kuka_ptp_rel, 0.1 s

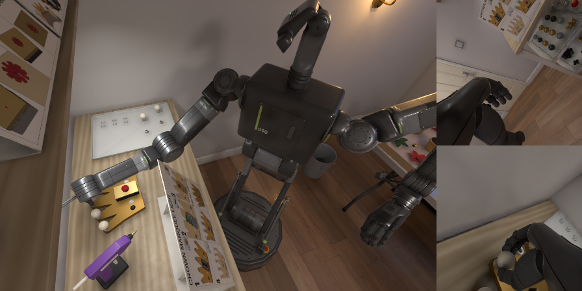R joints 46 21 4 48 -25 -91 80, 533 -535 60, 0 0 -100, -15 -99 0, 27, tips 16 25 124, 24 66 126, 6 68 125, -10 43 56, -22 42 51. L joints 39 138 -114 139 57 26 -30, 114 434 162, 35 27 -89, -77 63 -11, 60, tips 15 -9 124, 21 -84 125, 4 -84 125, -12 -85 122, -27 -84 111. Torso joints 375. Base. Camera 632 90 896, -58 -31 -75, -53 85 5

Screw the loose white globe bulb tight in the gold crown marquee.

R: GRIP(28.3)
R: SET_index({index_x 1.2, index_y 1.0, index_z 0.0})
R: SET_middle({middle_x 0.0, middle_y 1.1, middle_z -1.0})
